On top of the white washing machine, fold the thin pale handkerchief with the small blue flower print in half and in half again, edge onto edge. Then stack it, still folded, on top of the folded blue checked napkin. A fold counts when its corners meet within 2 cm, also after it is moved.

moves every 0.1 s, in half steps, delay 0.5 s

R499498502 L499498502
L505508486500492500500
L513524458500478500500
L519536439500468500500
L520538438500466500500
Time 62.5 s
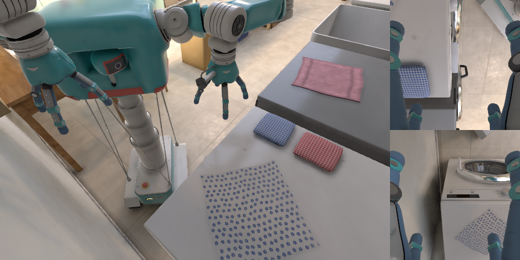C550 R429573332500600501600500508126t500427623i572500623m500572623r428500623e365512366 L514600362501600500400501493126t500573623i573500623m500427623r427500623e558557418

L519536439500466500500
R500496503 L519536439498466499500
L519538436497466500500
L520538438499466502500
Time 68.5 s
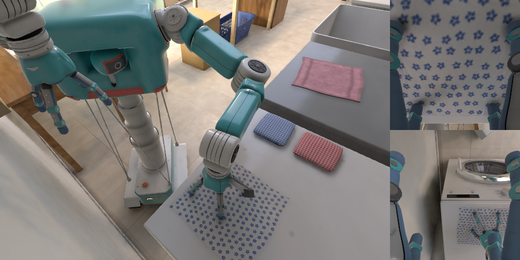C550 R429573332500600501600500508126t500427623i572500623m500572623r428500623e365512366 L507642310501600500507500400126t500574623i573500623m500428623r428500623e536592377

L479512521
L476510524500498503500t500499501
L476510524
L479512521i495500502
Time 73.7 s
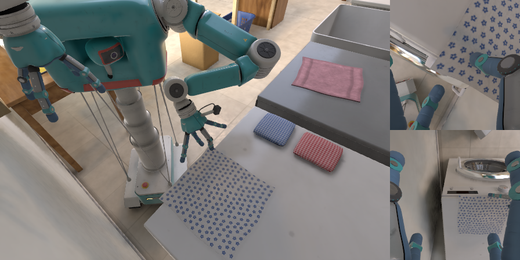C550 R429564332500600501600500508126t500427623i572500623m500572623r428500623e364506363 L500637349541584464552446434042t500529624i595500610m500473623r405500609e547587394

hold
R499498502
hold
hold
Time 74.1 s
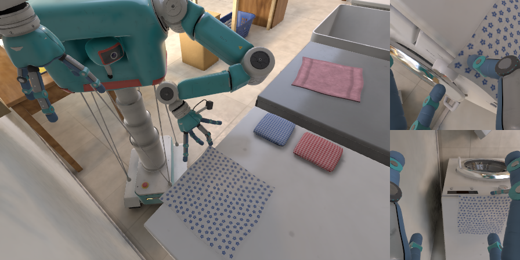C550 R429564332500600501600500508126t500427623i572500623m500572623r428500623e364506363 L500640353552576462555436447039t500527623i594500610m500474623r405500609e543591389

L499496502
hold
L500496503
hold
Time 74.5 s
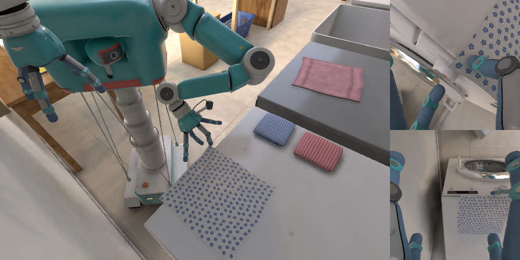C550 R429564332500600501600500508126t500427623i572500623m500572623r428500623e364506363 L500640353552576462555436446040t500526623i594500610m500474623r405500609e543591389

hold
hold
R502498501500498500500
R505500504501496498500
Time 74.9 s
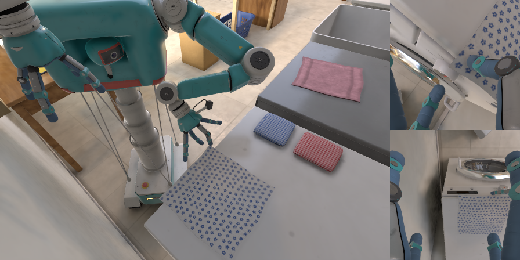C550 R429564332500600501600500508126t500427623i572500623m500572623r428500623e364506363 L500640353552576462555436446040t500526623i594500610m500474623r405500609e543591389

R510502506502492494500
R515504508504488493500e501502498
R517506507505484491500e504504498
R523506510505480488500e503506497
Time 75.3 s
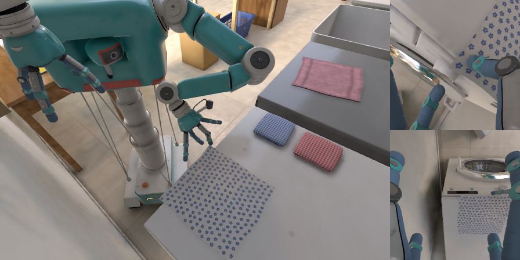C550 R429564332500600501600500508126t500427623i572500623m500572623r428500623e364506363 L500640354552576462555436446040t500526623i594500610m500474623r405500609e543591389

R526508510505476486500e502508494
R530510511506474481500e502508494
R533510513507472480500e504510493
R538510515506470478500e505512491
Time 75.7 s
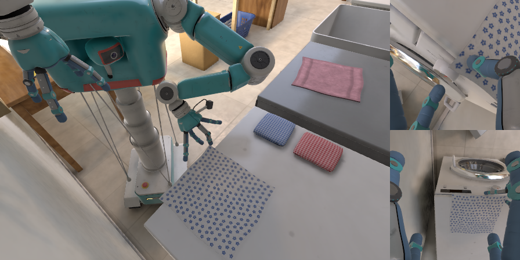C550 R432565333504600503599496515126t500427623i572500623m500572623r428500623e364506363 L500640354552576462555436446040t500526623i594500610m500474623r405500609e543591389

R542508516504468474500e505512491
R545506516501466472500e505514491
R546506514501464469500e505516491
R549504514498464466500e506516490
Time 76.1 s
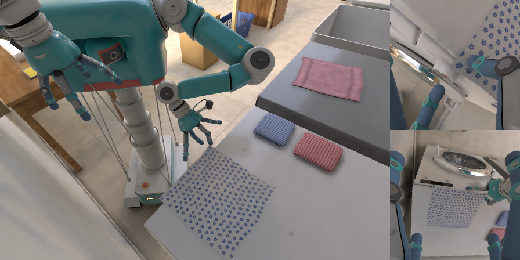C550 R438567335515598510593483533126t500427623i572500623m500572623r428500623e365508362 L500640354552576462555436446040t500526623i594500610m500474623r405500609e543591389

R552502511495466463500e505518488 L500496500
R552502511492466461500e505520488
R553498507489466458500e506520490
R553496504486468458500e506520490
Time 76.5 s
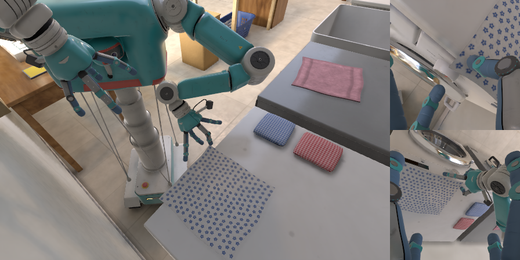C550 R448570338531593518576465554126t500427623i572500623m500572623r428500623e366511360 L500640354552576462555436446040t500526623i594500610m500474623r405500609e543591389

R552496501482472457500e506522487
R552496498479476457500e505524488
R549494493475480456500e505524488
R546492487472484456500e506522490
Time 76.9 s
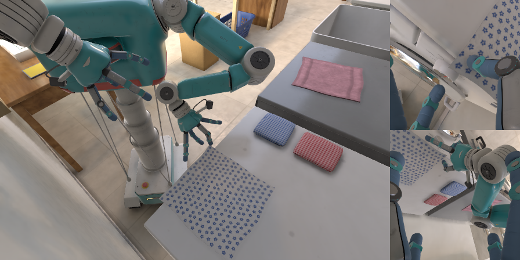C550 R460570341550583525547450572126t500427623i572500623m500572623r428500623e368515358 L500640354552576462555436446040t500526623i594500610m500474623r405500609e543591389

R543494482469488459500e506524490
R541496475464492463500e506526490
R536500471461496466500e506526490
R531502468460500470500e506526490
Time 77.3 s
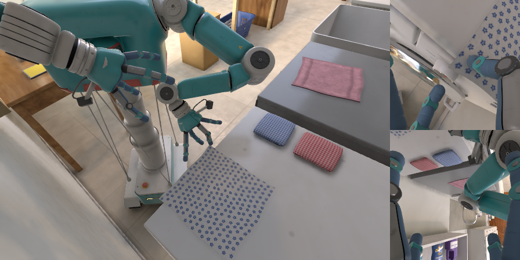C550 R473570340570567527514451586126t500427623i572500623m500572623r428500623e369520355 L500640353552576462555436446040t500526623i594500610m500474623r405500609e543591389

R526506464457504476500e505526491
R522510460456508480500e507526492
R516518458457510486500e507528492
R511522457457512494500e507530492
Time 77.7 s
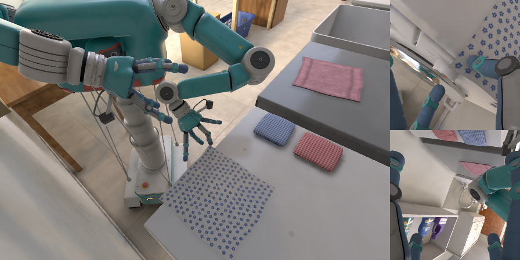C550 R481569336584551520496469595126t500427623i572500623m500572623r428500623e371525353 L500640354552576462555436446040t500526623i594500610m500474623r405500609e543591389

R506526457457514500500e505526494
R500532460459514504500e507522495
R496538462460514510500
R491544462460512515500
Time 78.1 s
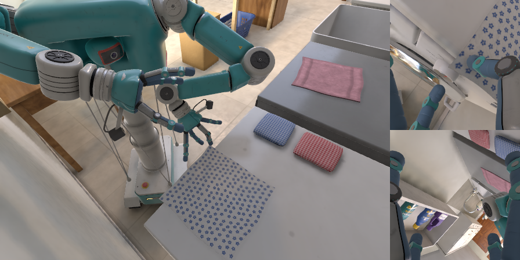C550 R488571326593537501497505600126t500427623i572500623m500572623r428500623e373530351 L500640354552576462555436446040t500526623i594500610m500474623r405500609e543591389

R487546467464510519500e504526495
R484548473469510523500e504526495
R481552476469508529500e505526497
R480552480471506530500e507524498
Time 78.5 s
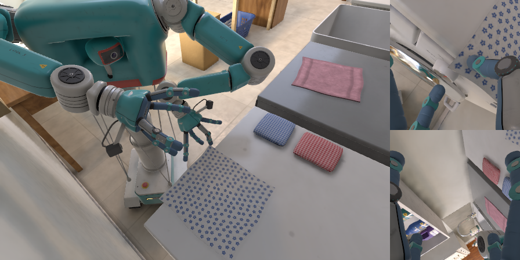C550 R489578316592535481506535593126t500427623i572500623m500572623r428500623e374536350 L500640353552576462555436446040t500526623i594500610m500474623r405500609e543590389

R478552486475504531500e507522498
R477550490479502532500e504522498
R476550494484498534500e504522498
R474550499487496533500e504520498
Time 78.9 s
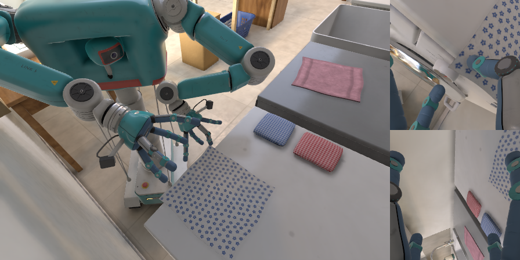C550 R486589308584541464505560580126t500427623i572500623m500572623r428500623e376542349 L500640353552576462555436446040t500526623i594500610m500474623r405500609e543591389

R475546502488496532500e506516500
R478542504489494530500e506512502
R478540507490492529500e503516500
R479536508493494526500e503516500
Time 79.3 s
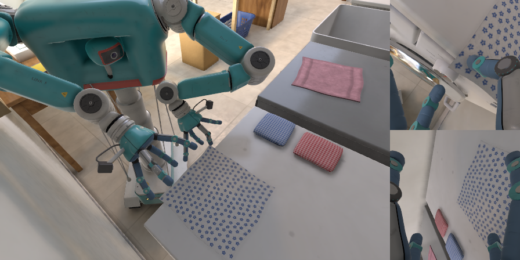C550 R481600305573552455493571570126t500427623i572500623m500572623r428500623e377547348 L500640353552576462555436446040t500526623i594500610m500474623r405500609e543591389

R481530510496494523500e502510501
R482528511497492521500e504508501
R484524510500492518500e501510498
R488518508500494516500e503508500
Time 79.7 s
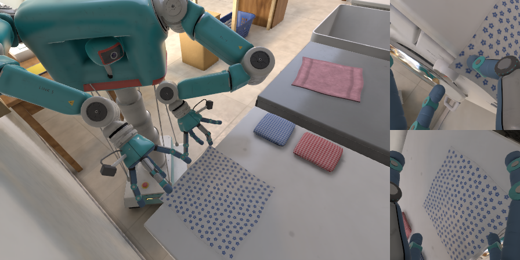C550 R475612305560563452472573562126t500427623i572500623m500572623r428500623e378551348 L500640354552576462555436446040t500526623i594500610m500474623r405500609e543591389

R491512508498496511500e502506501
R493508508499498507500
R495504503500498506500
hold
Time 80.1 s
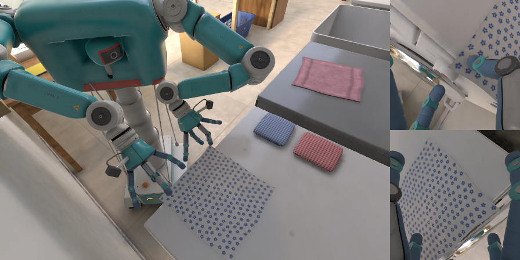C550 R470620307550573453454568557126t500427623i572500623m500572623r428500623e378553348 L500640353552576462555436446040t500526623i594500610m500474623r405500609e543590389

hold
hold
R500496503
hold
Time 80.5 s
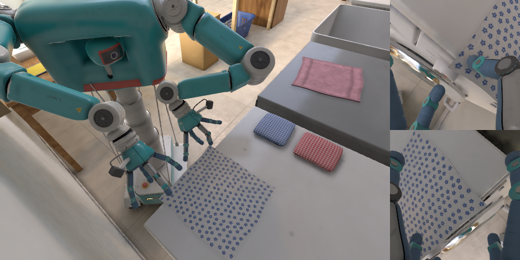C550 R468624308545576454447565555126t500427623i572500623m500572623r428500623e378555348 L500640353552576462555436446040t500526623i594500610m500474623r405500609e543591389

Ri505500498r495500498
Ri512500494r488500494
Ri517500491r483500491
Ri512500493r488500493
Ri510500493r490500493
hold
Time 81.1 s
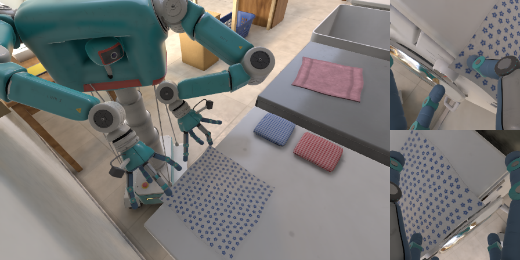C550 R468624308545577454446564555126t500427623i572500623m500572623r428500623e379555348 L500640353552576462555436446040t500526623i594500610m500474623r405500609e543591389

Ri505500496r495500496
hold
R499500502t500505500i505500496m500495500r495500496 L499498502499500502500
R499512504501502498500t500512500m500488500 L500502500497496503500e501496498
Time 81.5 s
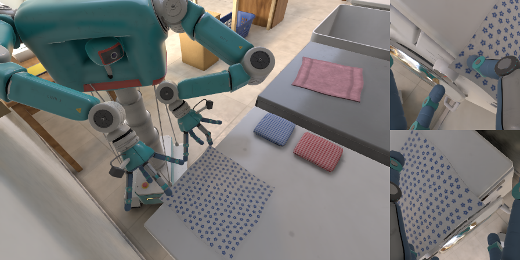C550 R468624308545577454446564555126t500427623i588500615m500572623r412500615e379555348 L500640353552576462555436446040t500526623i594500610m500474623r405500609e543591389

R498526509501504496500t500512500m500489500 L500504500496494502500e500494494
R496530510501504496500t500510499m500490499 L500504500495494503500
R496530510501504496500t500507500m500490500 L498504499496494505500e498496496
R496530510501504496500t500505500m500489500 L500506500496492505500e498492493
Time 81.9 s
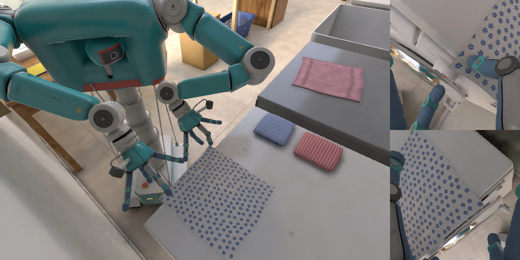C550 R468624308545577454446564555126t500428623i593500612m500572623r407500612e379555348 L500640353552576462555436446040t500526623i594500610m500474623r405500609e543591389

R496530510501504496500t500505500m500488500 L500504500495492503500
R496528507501504496500t500506500m500489500 L500504500495494503500e495494493
R498524506501504496500t500507500m500489500 L500504500496494502500
R496522505500504494500t500508500m500488500 L502504501496494502500e500492494
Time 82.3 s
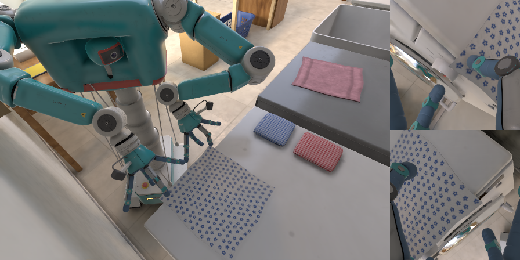C550 R467629309545576454449565557105t500441623i595500610m500560623r405500610e378557348 L500641353552576462558436450040t500526623i594500610m500474623r405500609e543590389

R495522503t500508500m500488500 L502504501496494505500
R495522503500502497500t500508500m500488500 L502504501496494505500e501492496
R497522503500504494500t500511500m500494500 L502504501497494503500
R496524505500504494500t500512500m500494500 L500504500496494502500e498494493
